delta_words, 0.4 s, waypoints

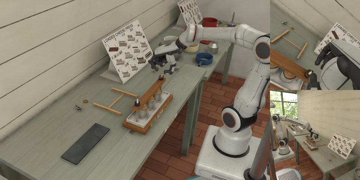R 143 754 1278, -5 100 2, -86 -6 51, 17, tips 24 40 155, 24 93 157, 9 62 105, -14 56 91, -31 56 84. Camera 1772, 0 56 83, 100 0 0

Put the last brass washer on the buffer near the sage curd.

R left 161 up 12 near 9 ccw 11 tipright 1 open 1t500500500i500500500m500500500r500501502l500500500
